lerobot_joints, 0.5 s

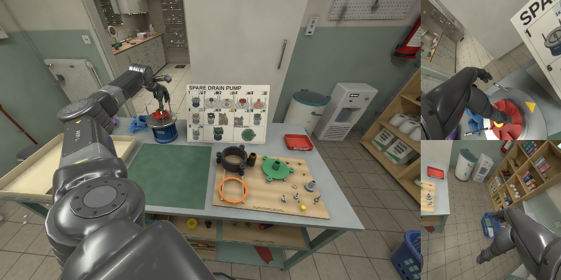R joints 6 125 29 106 116 -74 31, 376 -334 448, 0 0 -100, 100 0 0, 96, tips 15 -12 123, 21 106 124, 4 106 125, -13 107 122, -28 104 102. L joints 72 83 -61 53 78 -59 8, 411 771 172, 0 0 -100, -79 -62 0, 96, tips 29 16 121, 24 -96 126, 6 -96 126, -10 -40 66, -21 -39 59. Torso joints 316. Base. Head 45 40. Camera 62 59 566, 52 54 -66, 71 -71 -2
{"right_j1.pos": 5.5, "right_j2.pos": 125.1, "right_j3.pos": 29.4, "right_j4.pos": 106.2, "right_j5.pos": 116.3, "right_j6.pos": -74.5, "right_j7.pos": 31.2, "right_grip.pos": 100, "right_thumb_x.pos": 14.9, "right_thumb_y.pos": -11.9, "right_thumb_z.pos": 123.1, "right_index_x.pos": 21.1, "right_index_y.pos": 105.6, "right_index_z.pos": 124.2, "right_middle_x.pos": 3.9, "right_middle_y.pos": 106.3, "right_middle_z.pos": 125.3, "right_ring_x.pos": -12.5, "right_ring_y.pos": 106.7, "right_ring_z.pos": 121.6, "right_little_x.pos": -28.2, "right_little_y.pos": 104.4, "right_little_z.pos": 102.2, "left_j1.pos": 71.9, "left_j2.pos": 83.2, "left_j3.pos": -61.3, "left_j4.pos": 52.9, "left_j5.pos": 77.8, "left_j6.pos": -59.3, "left_j7.pos": 8.0, "left_grip.pos": 100, "left_thumb_x.pos": 28.6, "left_thumb_y.pos": 16.2, "left_thumb_z.pos": 121.1, "left_index_x.pos": 23.6, "left_index_y.pos": -96.1, "left_index_z.pos": 125.7, "left_middle_x.pos": 6.4, "left_middle_y.pos": -95.7, "left_middle_z.pos": 125.5, "left_ring_x.pos": -9.6, "left_ring_y.pos": -40.4, "left_ring_z.pos": 65.6, "left_little_x.pos": -21.0, "left_little_y.pos": -39.0, "left_little_z.pos": 59.3, "t1.pos": 316.4, "forward.pos": 0.0, "left.pos": 0.0, "turn_left.pos": 0.0, "pan.pos": 45.1, "tilt.pos": 40.0}

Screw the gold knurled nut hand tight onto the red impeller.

{"right_j1.pos": 5.6, "right_j2.pos": 125.1, "right_j3.pos": 29.4, "right_j4.pos": 106.3, "right_j5.pos": 116.3, "right_j6.pos": -74.5, "right_j7.pos": 31.3, "right_grip.pos": 100, "right_thumb_x.pos": 14.9, "right_thumb_y.pos": -11.9, "right_thumb_z.pos": 123.1, "right_index_x.pos": 21.1, "right_index_y.pos": 105.6, "right_index_z.pos": 124.3, "right_middle_x.pos": 3.9, "right_middle_y.pos": 106.2, "right_middle_z.pos": 125.3, "right_ring_x.pos": -12.6, "right_ring_y.pos": 106.7, "right_ring_z.pos": 121.6, "right_little_x.pos": -28.2, "right_little_y.pos": 104.3, "right_little_z.pos": 102.2, "left_j1.pos": 69.6, "left_j2.pos": 87.3, "left_j3.pos": -62.1, "left_j4.pos": 60.7, "left_j5.pos": 78.7, "left_j6.pos": -58.5, "left_j7.pos": 12.2, "left_grip.pos": 80, "left_thumb_x.pos": -0.9, "left_thumb_y.pos": -4.1, "left_thumb_z.pos": 122.4, "left_index_x.pos": 23.6, "left_index_y.pos": -96.1, "left_index_z.pos": 125.7, "left_middle_x.pos": 5.8, "left_middle_y.pos": -95.6, "left_middle_z.pos": 125.1, "left_ring_x.pos": -9.6, "left_ring_y.pos": -40.4, "left_ring_z.pos": 65.6, "left_little_x.pos": -20.9, "left_little_y.pos": -39.7, "left_little_z.pos": 58.6, "t1.pos": 316.4, "forward.pos": 0.1, "left.pos": 0.3, "turn_left.pos": 0.0, "pan.pos": 45.1, "tilt.pos": 40.0}
